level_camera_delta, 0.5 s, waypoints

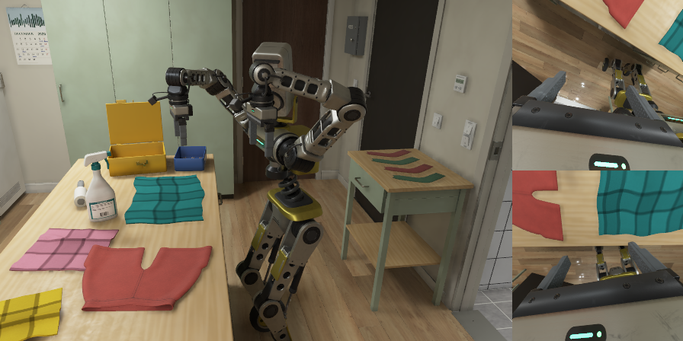R -261 404 1308, 0 100 0, -35 0 94, 106. L 16 356 1075, 0 100 0, -36 0 93, 110. Base. Camera 746, 0 37 93, 100 -1 0

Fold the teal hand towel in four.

R445529592500535500489 L499500500500500500500 B500500499
